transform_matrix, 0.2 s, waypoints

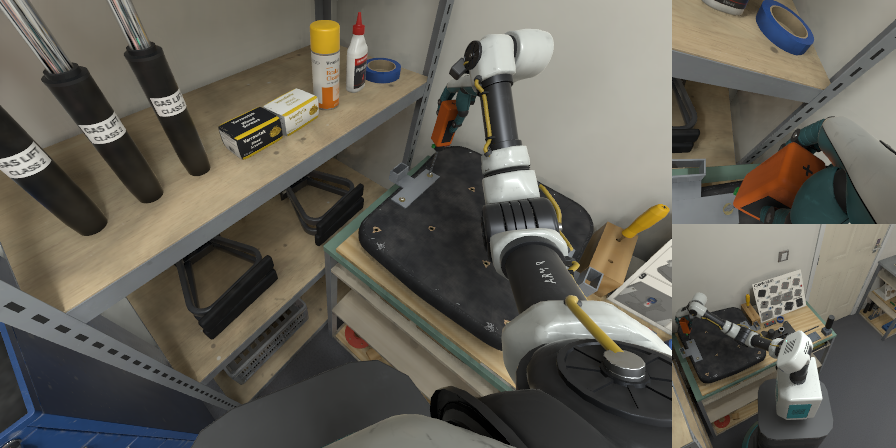R 585 -518 284, 3 3 -100, 99 -14 3, 36, tips 15 19 124, 24 70 125, 6 70 126, -10 43 55, -22 42 51. Base. Head -20 50. Camera 74 -32 677, 59 -22 -78, -34 -94 0
matrix: 0.136 0.990 0.034 0.585 0.990 -0.137 0.027 -0.518 0.031 0.030 -0.999 0.284; gripper: 0.036; thumb: 0.015 0.019 0.124; index: 0.024 0.070 0.125; middle: 0.006 0.070 0.126; ring: -0.010 0.043 0.055; little: -0.022 0.042 0.051
base: 0.000 0.000 0.000
head: -0.348 0.873

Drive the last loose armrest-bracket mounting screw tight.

matrix: 0.136 0.990 0.035 0.586 0.990 -0.137 0.027 -0.519 0.032 0.031 -0.999 0.287; gripper: 0.021; thumb: 0.018 0.055 0.112; index: 0.022 0.051 0.120; middle: 0.006 0.055 0.120; ring: -0.011 0.042 0.056
base: 0.000 0.000 0.001
